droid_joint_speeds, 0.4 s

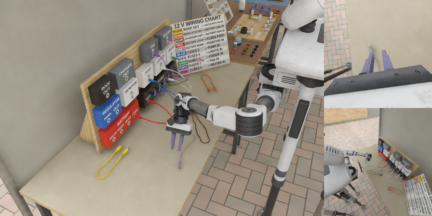R joints -91 105 100 125 106 91 50, 571 309 83, -4 48 -88, 100 10 1, 24. Torso joints 659. Base. Camera 145 1166 1051, 39 -69 -61, -88 -46 -4

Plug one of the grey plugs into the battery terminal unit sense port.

[-0.05, -0.10, 0.17, -0.05, 0.06, 0.08, -0.38, 0.79, 0.006, 0.000, 0.000, 0.000]
